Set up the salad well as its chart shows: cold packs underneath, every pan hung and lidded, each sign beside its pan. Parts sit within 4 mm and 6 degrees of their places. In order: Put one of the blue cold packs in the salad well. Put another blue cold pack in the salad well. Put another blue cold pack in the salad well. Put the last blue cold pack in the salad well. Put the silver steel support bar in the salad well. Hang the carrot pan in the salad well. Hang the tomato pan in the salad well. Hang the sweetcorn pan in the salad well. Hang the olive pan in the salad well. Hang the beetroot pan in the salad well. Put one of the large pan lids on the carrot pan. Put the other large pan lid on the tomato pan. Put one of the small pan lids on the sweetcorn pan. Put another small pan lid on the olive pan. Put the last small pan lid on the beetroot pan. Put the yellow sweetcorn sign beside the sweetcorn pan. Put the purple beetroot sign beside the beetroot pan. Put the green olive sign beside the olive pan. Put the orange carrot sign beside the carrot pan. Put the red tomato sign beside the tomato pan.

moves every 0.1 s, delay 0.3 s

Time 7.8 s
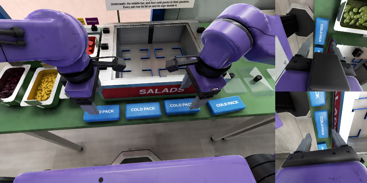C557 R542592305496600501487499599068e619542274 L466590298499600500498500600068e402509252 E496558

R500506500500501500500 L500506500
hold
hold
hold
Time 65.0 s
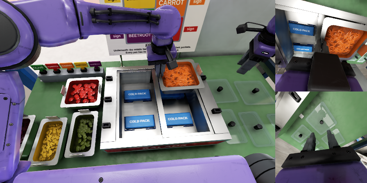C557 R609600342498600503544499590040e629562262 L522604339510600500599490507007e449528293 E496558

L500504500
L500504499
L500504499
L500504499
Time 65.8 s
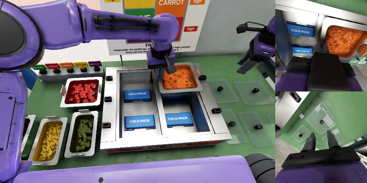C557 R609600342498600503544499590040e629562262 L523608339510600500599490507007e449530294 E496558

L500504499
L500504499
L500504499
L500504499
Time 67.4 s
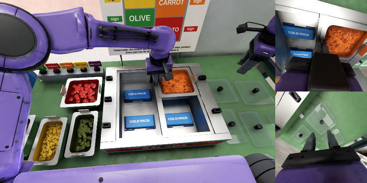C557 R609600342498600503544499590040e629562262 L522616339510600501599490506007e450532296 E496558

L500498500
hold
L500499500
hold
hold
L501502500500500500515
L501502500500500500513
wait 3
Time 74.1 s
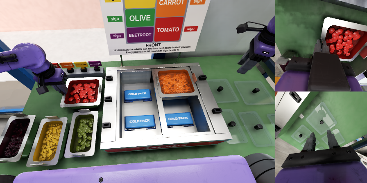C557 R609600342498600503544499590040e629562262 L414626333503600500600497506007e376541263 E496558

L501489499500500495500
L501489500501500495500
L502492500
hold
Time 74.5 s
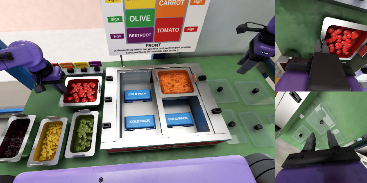C557 R609600342498600503544499590040e629562262 L414624333505600500600495506007e375542261 E496558

hold
L501497499500500497500
hold
hold
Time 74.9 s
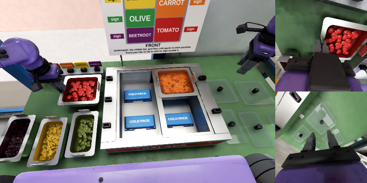C557 R609600342498600503544499590040e629562262 L414622334508600501599492506007e374542260 E496558

L501497499500500497500
hold
L501497500
hold
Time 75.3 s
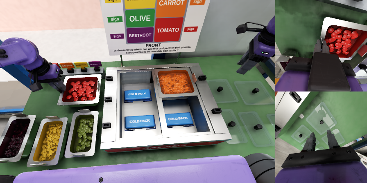C557 R609600342498600503544499590040e629562262 L414622333509600501599491506007e374543260 E496558

L501496500
L501490499
L501482499
L501470499
L501461500e502492492
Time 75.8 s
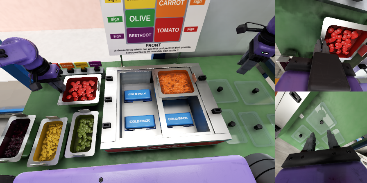C557 R609600342498600503544499590040e629562262 L414621333509600501599491506007e374543260 E496558

L501453500
L501449500
L503448499501499498500e506485492
L508451497
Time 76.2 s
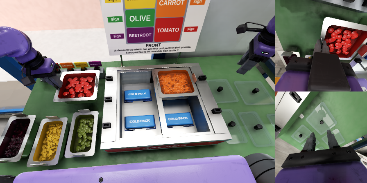C557 R609600342498600503544499590040e629562262 L414612333510600500599490506007e375540258 E496558

L520462493e508485497
L534476489
L544488486e511486504
L547494486
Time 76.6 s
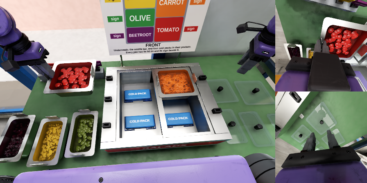C557 R609600342498600503544499590040e629562262 L417594333510600501599490506007e378533254 E496558

L548497486e513487509
L547498485
L548499484e516486511
L548499484
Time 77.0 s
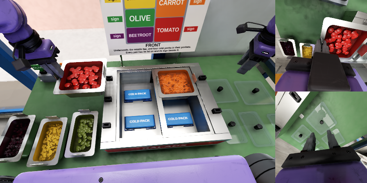C557 R609600342498600503544499590040e629562262 L432591328509600501599491507007e382527256 E496558

L549498485e521486512
L549497486e523486513
L550497485e525486514
L550497485e526486514
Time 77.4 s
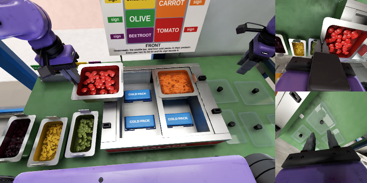C557 R609600342498600503544499590040e629562262 L448592323509600501599491506007e389522259 E496558

L549497485
L548496485e528488512
L547496486
L548496485e531490512
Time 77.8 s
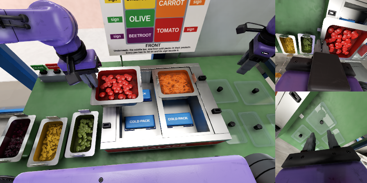C557 R609600342498600503544499590040e629562262 L463592318509600501599491507007e396517263 E496558

L548496485
L548496485e533493511
L548497485
L549498485e536495510
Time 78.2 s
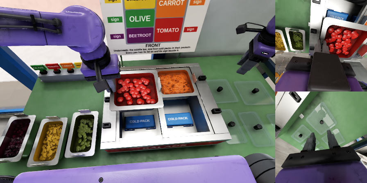C557 R609600342498600503544499590040e629562262 L479592313509600501599491506007e407512266 E496558

L549498485
L549498486e538498508
L549497486
L549496487e539502507
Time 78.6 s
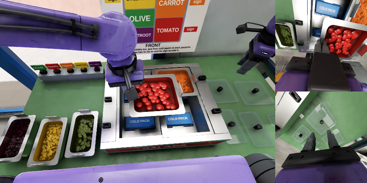C557 R609600342498600503544499590040e629562262 L496592307509600501599491506007e419509269 E496558

L549497486
L548499486
L538507489
L527515492e525507508
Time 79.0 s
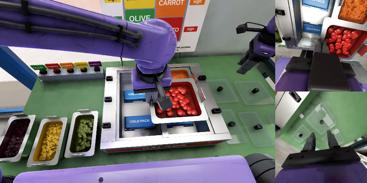C557 R609600342498600503544499590040e629562262 L512592302509600501599491506007e433507271 E496558

L514518496
L505515499
L501507500
hold
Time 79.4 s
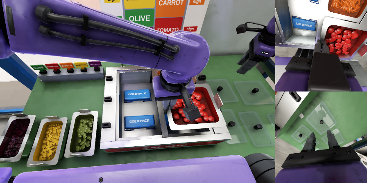C557 R608600342498600503544499590040e629562263 L524596299509600501599491506007e445508272 E496558

hold
hold
hold
hold
L500497500
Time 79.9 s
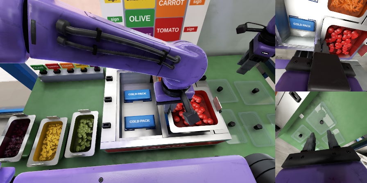C557 R609600342498600503544499590040e629562262 L525600298509600501599491506007e448509273 E496558

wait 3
L500498500
L499500500
L499501501
L499503501
L499503501
L499504500
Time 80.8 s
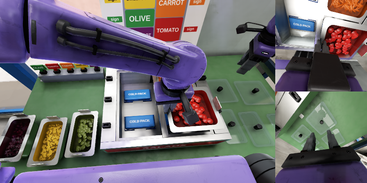C557 R609600342498600503544499590040e629562262 L525600298509600501599491506007e448509273 E496558

L500504500
L500505500
L500504500
L500504500
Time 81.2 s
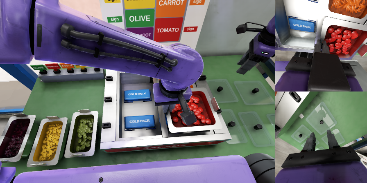C557 R609600342498600503544499590040e629562262 L525602299509600501599491506007e448510274 E496558

L500503500
L500504499
L500504499
L500504499
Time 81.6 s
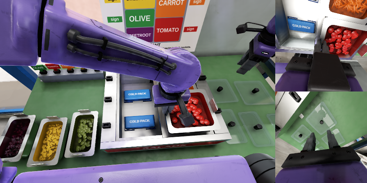C557 R609600342498600503544499590040e629562262 L525605299509600501599491506007e449511275 E496558

L500504500
L500504500
L501504500
L501504499
